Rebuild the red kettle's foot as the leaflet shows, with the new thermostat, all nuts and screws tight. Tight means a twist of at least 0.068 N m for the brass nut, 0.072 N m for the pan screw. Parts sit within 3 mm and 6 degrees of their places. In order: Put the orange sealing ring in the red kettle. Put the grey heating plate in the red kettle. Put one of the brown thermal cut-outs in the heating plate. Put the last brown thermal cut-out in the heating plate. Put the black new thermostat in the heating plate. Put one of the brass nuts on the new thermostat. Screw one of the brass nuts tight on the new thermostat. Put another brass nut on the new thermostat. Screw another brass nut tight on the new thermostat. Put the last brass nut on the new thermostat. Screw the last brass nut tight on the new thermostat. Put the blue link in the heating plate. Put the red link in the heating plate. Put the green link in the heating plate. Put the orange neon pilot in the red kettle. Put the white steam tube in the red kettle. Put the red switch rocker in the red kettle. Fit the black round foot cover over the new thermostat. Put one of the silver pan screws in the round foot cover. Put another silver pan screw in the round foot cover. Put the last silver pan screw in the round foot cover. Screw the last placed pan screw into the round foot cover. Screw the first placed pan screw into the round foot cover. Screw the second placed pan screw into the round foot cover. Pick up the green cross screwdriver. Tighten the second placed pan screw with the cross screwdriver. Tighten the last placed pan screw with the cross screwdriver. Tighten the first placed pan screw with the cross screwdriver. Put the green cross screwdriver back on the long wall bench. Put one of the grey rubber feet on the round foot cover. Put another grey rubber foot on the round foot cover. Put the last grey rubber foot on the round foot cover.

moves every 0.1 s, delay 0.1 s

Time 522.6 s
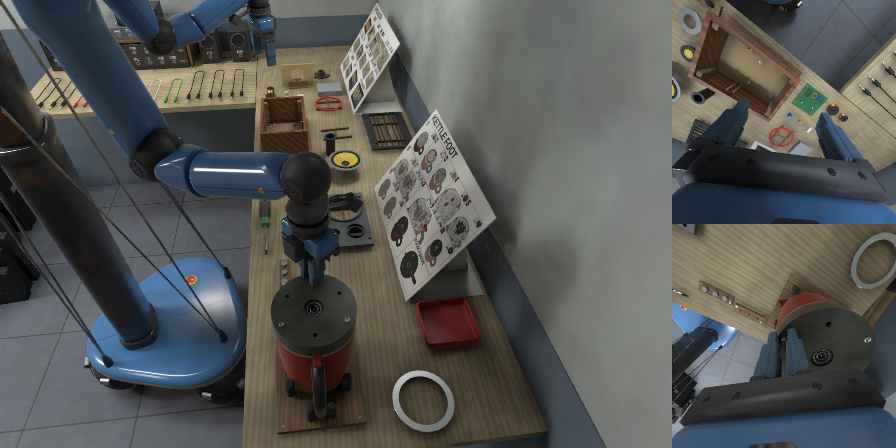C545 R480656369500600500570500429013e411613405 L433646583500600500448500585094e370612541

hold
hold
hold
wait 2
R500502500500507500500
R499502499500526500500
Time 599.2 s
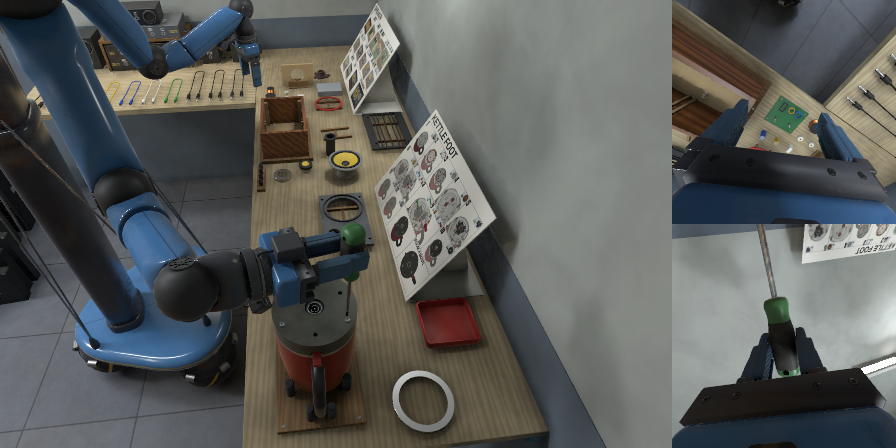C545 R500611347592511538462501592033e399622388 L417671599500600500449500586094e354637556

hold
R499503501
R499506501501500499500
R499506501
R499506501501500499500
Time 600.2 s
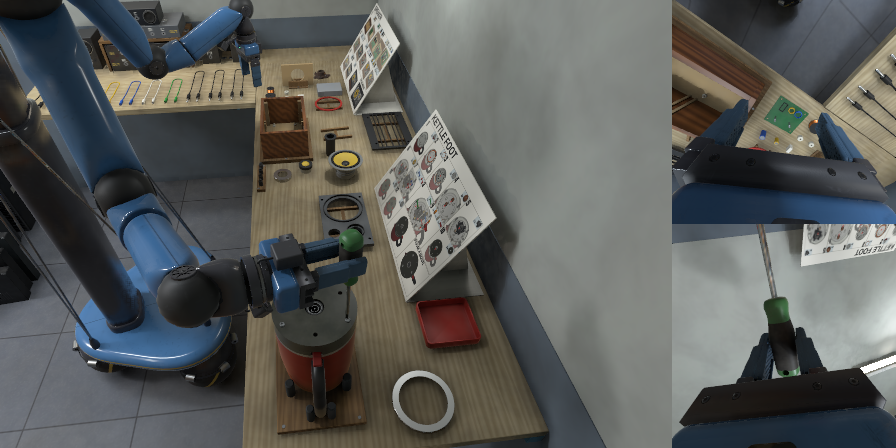C545 R500615348592509538462501592033e398623389 L417671599500600500449500586094e354637556

hold
hold
R499501499501500500500
R499501497502500499500
R499502498
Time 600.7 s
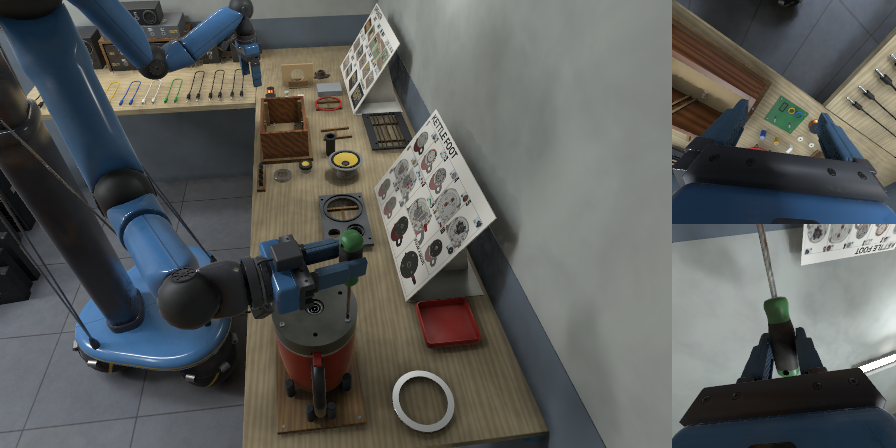C545 R499615348592508538462500592033e398623389 L417671599500600500449500586094e354637556

R499503499
hold
R500501501
R500501501
R500502501
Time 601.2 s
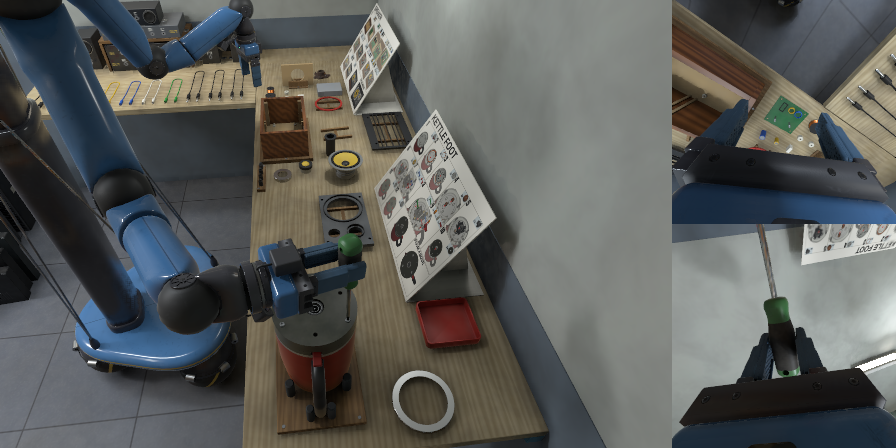C545 R499616347592507538462500592033e398623389 L417671599500600500449500586094e354637556

R500503500
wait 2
R501503500501504501500
R501504499501511501500
R501504499500516501500
R500504499500517501500
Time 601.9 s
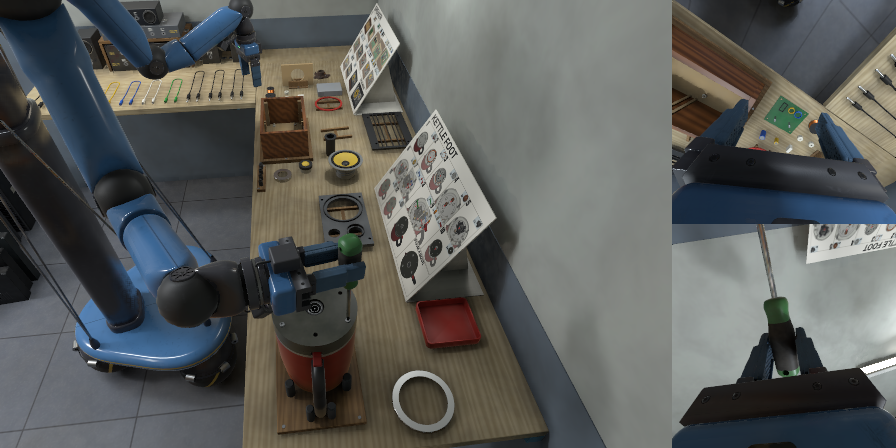C545 R499616347595507531469500595033e396626392 L417671599500600500449500586094e354637556

R500503499501517501500
R501503498501518501500
R501503498501518500500
R500503498501518500500
R500503499501514500500
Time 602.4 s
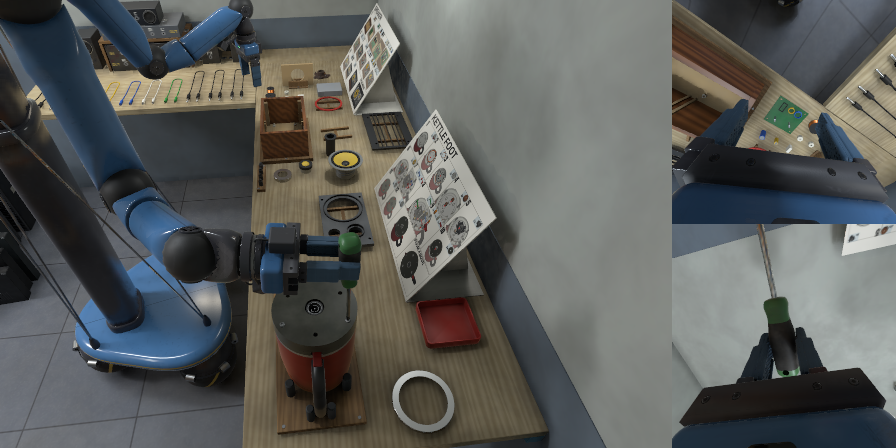C545 R499616346600507500500501600033e391634405 L417671599500600500449500586094e354637556

R500503499501507500500
hold
hold
hold
R501503500501506501500
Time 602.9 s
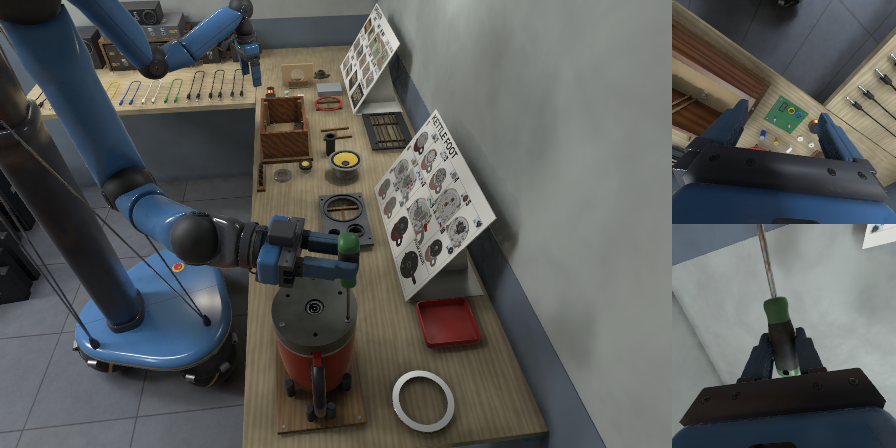C545 R499616346599507488512500599033e389636409 L417671599500600500449500586094e354637556

R501504499501514501500
R500504499501519501500
R500504499501520500500
R500504498501521500500
R500503498501521500500
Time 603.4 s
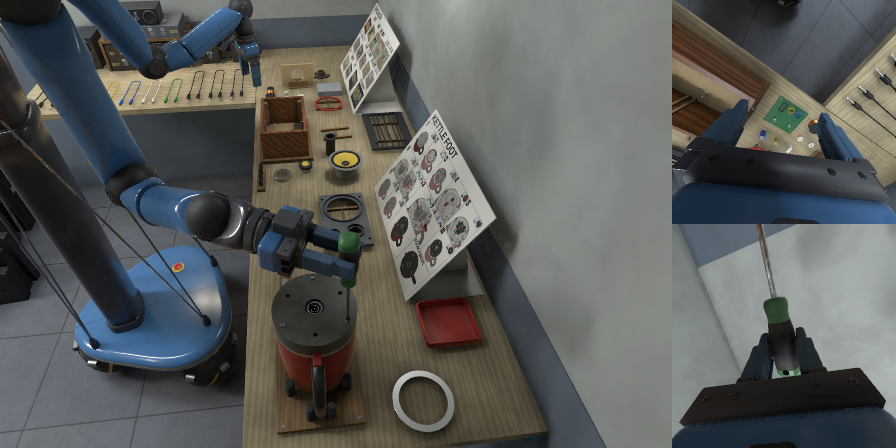C545 R499616346593507465535501594033e387639415 L417671599500600500449500586094e354637556

R500504498501521500500
R499504497501521500500
R499503498501517500500
hold
R500503498502502500500
